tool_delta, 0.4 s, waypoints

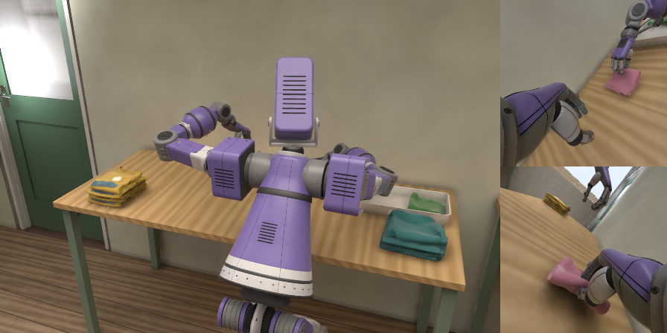R 245 828 1753, -23 96 16, -85 -27 45, 6, tips 16 40 122, 21 62 125, 4 61 125, -13 58 121. L -43 677 1770, 0 100 0, -74 0 -67, 34, tips 15 -22 125, 21 -71 125, 4 -71 125, -13 -72 122. Base. Camera 879, -1 39 92, 100 1 0

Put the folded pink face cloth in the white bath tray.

R499509483500500500494t501511496i500490497m501496499r500499500 L500500500500500500501t500500500i500500500m500500500r500500500 B500500500
